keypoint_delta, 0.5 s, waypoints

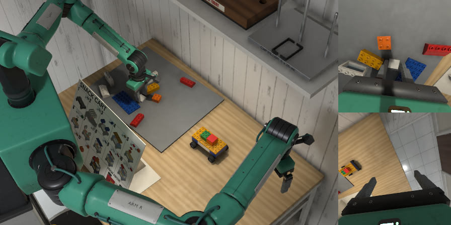R 236 1258 763, 0 100 0, 43 0 -91, 110. L -219 1544 1352, -1 100 0, -61 0 -79, 36. Base. Camera 1580, -5 78 63, 100 6 0

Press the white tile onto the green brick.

R500500500500500500500500500 L500514501500501500500500500 B500500500
